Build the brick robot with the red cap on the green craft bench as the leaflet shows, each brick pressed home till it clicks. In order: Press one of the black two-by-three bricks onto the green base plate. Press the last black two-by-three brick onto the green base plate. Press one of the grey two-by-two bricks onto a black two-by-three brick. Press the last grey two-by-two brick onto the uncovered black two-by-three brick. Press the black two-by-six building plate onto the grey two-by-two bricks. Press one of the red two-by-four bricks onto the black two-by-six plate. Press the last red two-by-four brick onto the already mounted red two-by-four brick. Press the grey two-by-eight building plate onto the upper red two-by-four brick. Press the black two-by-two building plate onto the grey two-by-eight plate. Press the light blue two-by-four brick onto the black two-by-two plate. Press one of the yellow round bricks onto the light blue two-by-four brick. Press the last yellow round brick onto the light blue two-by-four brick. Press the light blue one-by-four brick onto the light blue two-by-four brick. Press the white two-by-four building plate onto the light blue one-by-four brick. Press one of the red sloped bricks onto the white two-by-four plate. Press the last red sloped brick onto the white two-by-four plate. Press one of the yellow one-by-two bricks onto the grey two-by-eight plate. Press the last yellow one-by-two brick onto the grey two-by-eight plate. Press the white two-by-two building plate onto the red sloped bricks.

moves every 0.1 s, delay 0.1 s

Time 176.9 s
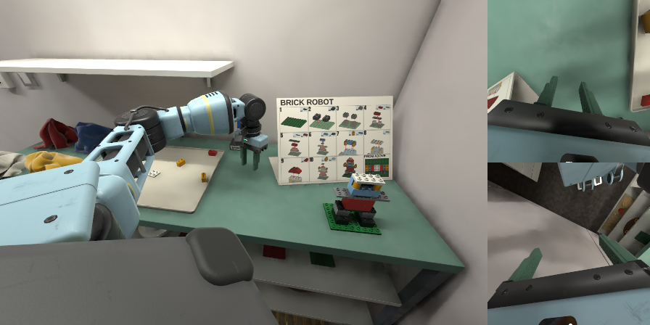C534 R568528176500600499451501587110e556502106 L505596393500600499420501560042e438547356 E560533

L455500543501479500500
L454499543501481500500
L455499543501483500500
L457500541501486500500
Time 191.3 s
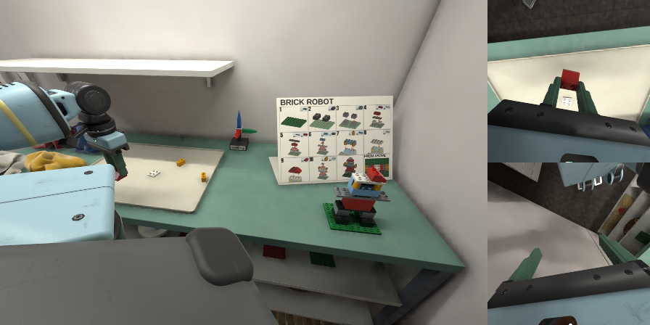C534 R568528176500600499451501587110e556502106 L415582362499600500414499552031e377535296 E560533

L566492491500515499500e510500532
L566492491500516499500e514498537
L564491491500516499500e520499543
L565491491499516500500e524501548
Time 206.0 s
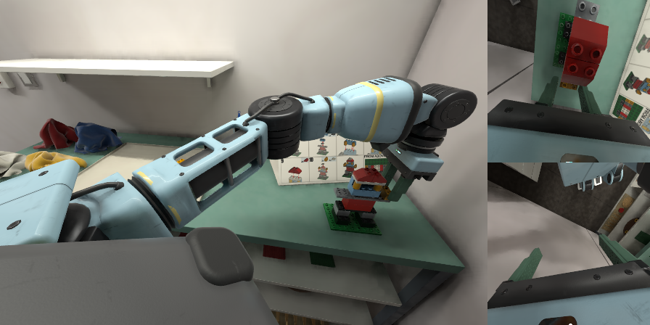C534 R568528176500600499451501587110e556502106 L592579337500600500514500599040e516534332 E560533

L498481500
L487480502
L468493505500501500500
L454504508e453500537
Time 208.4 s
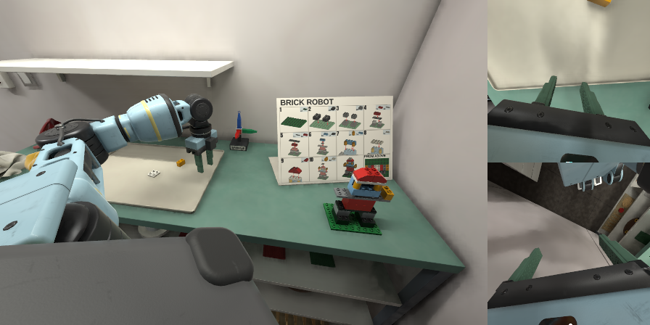C534 R568528176500600499451501587110e556502106 L464596391501600499546500589046e407550342 E560533

L447500536501503501500e494501495
L452501533501502501500e499501499
L465502525
L479504516
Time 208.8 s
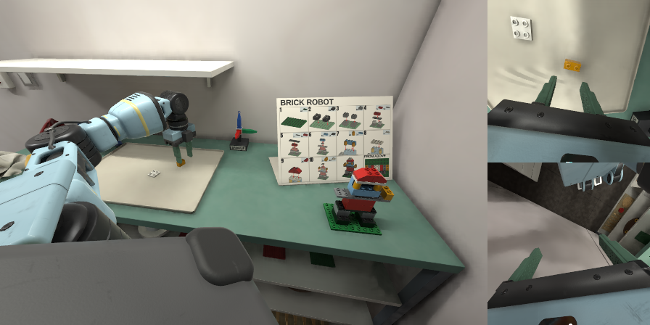C534 R568528176500600499451501587110e556502106 L442596405500600499550500587046e404551339 E560533

L490503508
hold
hold
L501500500500500500500
hold
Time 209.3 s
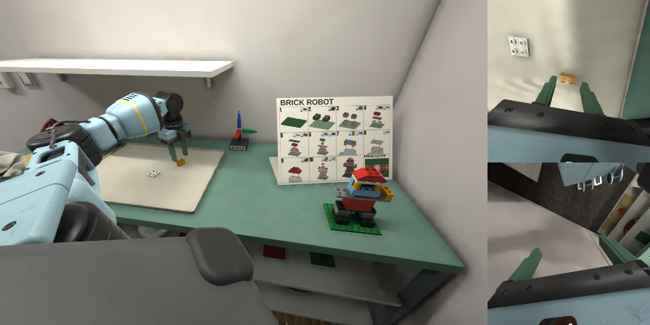C534 R568528176500600499451501587110e556502106 L438597408500600500550500587046e404551339 E560533

hold
L501504498
L501509496
L500514497
L500516499
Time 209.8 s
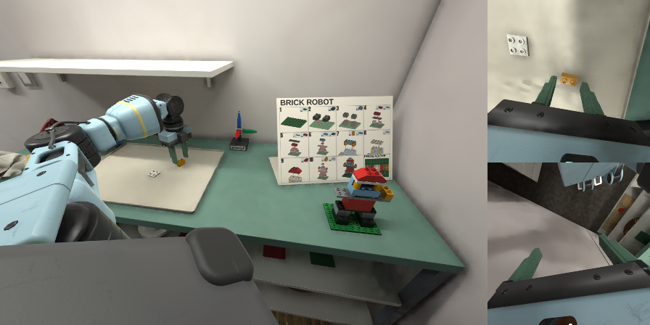C534 R568528176500600499451501587110e556502106 L438600407500600500550500587046e403551339 E560533

L500512500
L500506500500501500460
L500502500500501500460
L500500500500500500462
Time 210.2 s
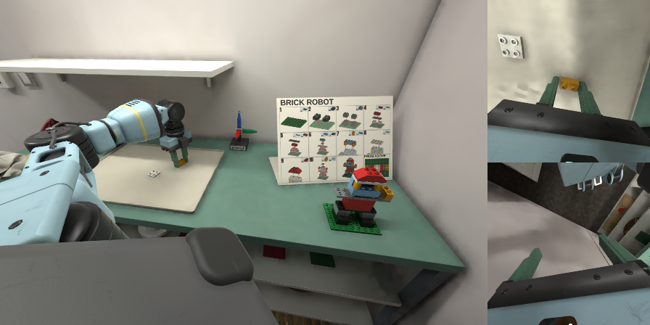C534 R568528176500600499451501587110e556502106 L438604407500600500550500586032e403551339 E560533

hold
L500498500
L501488500
L504477498
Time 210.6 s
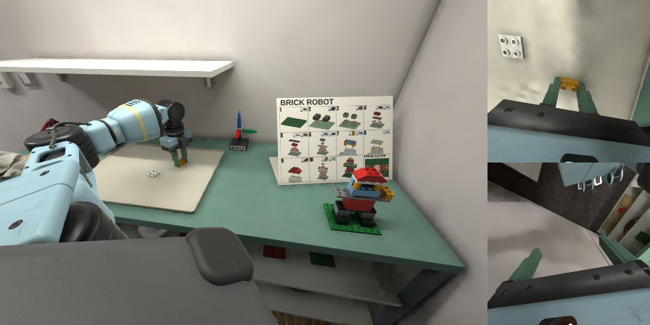C534 R568528176500600499451501587110e556502106 L438602407500600500550500587031e403551339 E560533

L523479489500499500500
L543487478500498500500
L555494471500497500500e508500505
L558498469500496500500e513500509
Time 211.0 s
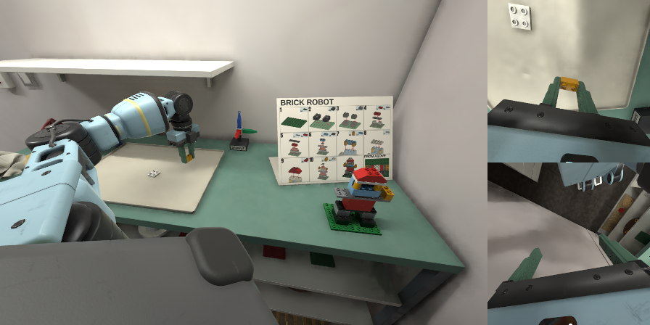C534 R568528176500600499451501587110e556502106 L451595401500600501548500587031e404550339 E560533

L559500469499495500500e517498513
L559501469499495499500e521496515
L559501469500494499500
L559500469500494500500
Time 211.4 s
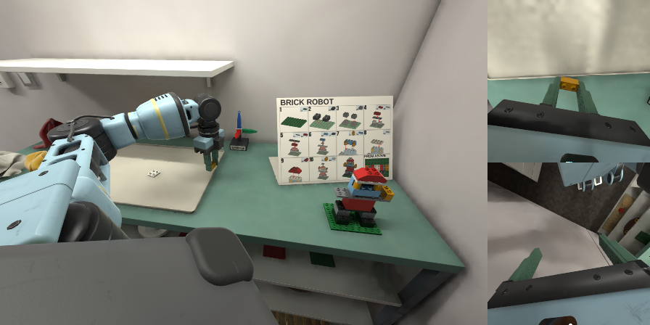C534 R568528176500600499451501587110e556502106 L479595386500600501541500591031e413548346 E560533

L559498469500494500500
L559495469499493499500
L558489470500493499500
Re500500500 L556485471500493500500e546489515
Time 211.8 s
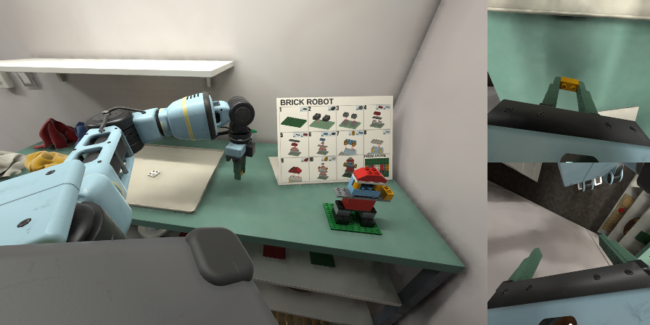C534 R568528176500600499451501587110e556502106 L502593374500600500532500595031e425546352 E560533

L556482471500493500500e549486512
L557480471500494500500e552486509
L557481471500494500500e554486505
L556481472500494499500
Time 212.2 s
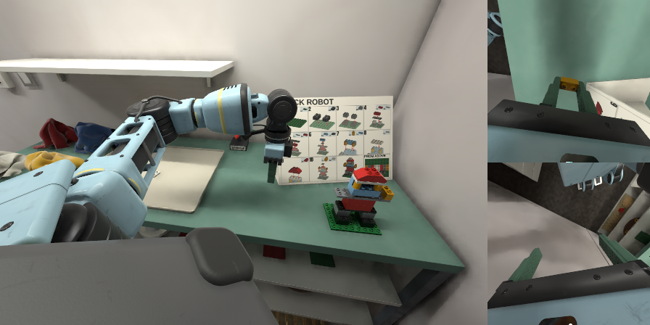C534 R568528176500600499451501587110e556502106 L529585359499600500522500598031e453540358 E560533

L556481471500495499500
L556481471500495500500
L552484473500496500500
L546489476e545490487
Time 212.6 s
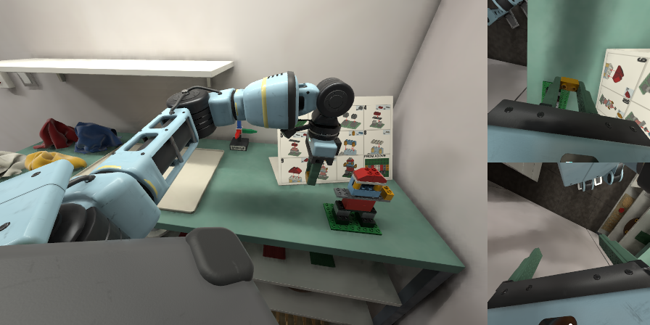C534 R568528176500600499451501587110e556502106 L553577347499600500515500599031e477535355 E560533

L535496481500499499500e534492488
L525502487
L513507493
L505506498
